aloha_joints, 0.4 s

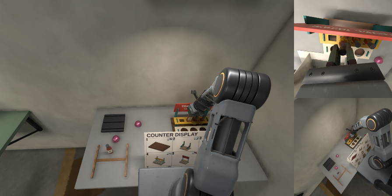R joints 22 34 112 22 24 -58, 496 -142 953, 23 7 -97, 28 -96 -1, 19. Torso joints 592. Base. Camera 19 164 1620, 68 -2 -73, -3 -100 0
[0.379, 0.596, 1.956, 0.386, 0.425, -1.005, 0.20, 0.592, 0.000, 0.000, 0.000]

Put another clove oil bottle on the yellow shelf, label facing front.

[0.379, 0.621, 1.954, 0.406, 0.404, -1.027, 0.00, 0.592, 0.000, 0.000, 0.000]
